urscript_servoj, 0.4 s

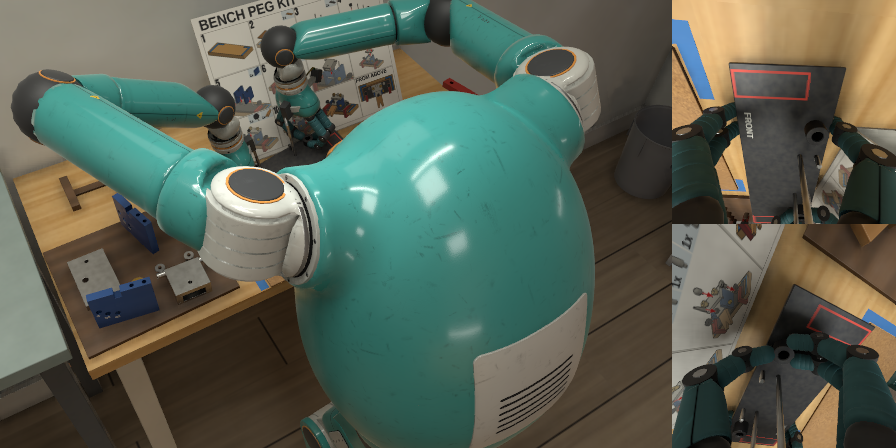R joints 86 34 -75 88 79 -96 -137, 460 -83 54, -7 -20 -98, -87 -46 16, 12, tips 0 -18 130, 12 11 131, -12 13 132. L joints 98 49 -103 106 -91 48 76, 425 73 19, -1 -20 -98, 100 0 -1, 93, tips 0 56 146, 12 -54 146, -12 -54 146. Torso joints 462. Base. Camera -391 417 934, 54 -37 -75, -53 -85 3
servoj([1.5033, 0.6021, -1.3023, 1.5420, 1.3799, -1.6718, -2.3931]) # right
rq_move(230) # right
set_thumb([0.000, -0.018, 0.130]) # right
set_index([0.012, 0.011, 0.131]) # right
set_middle([-0.012, 0.013, 0.132]) # right
servoj([1.7130, 0.8581, -1.7990, 1.8498, -1.5953, 0.8428, 1.3305]) # left
rq_move(66) # left
set_thumb([0.000, 0.056, 0.146]) # left
set_index([0.012, -0.054, 0.146]) # left
set_middle([-0.012, -0.054, 0.146]) # left
set_torso([0.462])
set_base([0.000, 0.000, 0.0000])

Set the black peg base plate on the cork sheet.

servoj([1.5415, 0.6423, -1.2796, 1.6392, 1.4318, -1.7158, -2.3303]) # right
rq_move(255) # right
set_thumb([0.000, 0.000, 0.117]) # right
set_index([0.012, -0.004, 0.121]) # right
set_middle([-0.012, -0.004, 0.119]) # right
servoj([1.7803, 0.9013, -1.8073, 1.9397, -1.5797, 0.8555, 1.3794]) # left
rq_move(96) # left
set_thumb([0.000, 0.019, 0.142]) # left
set_index([0.012, -0.023, 0.144]) # left
set_middle([-0.012, -0.023, 0.144]) # left
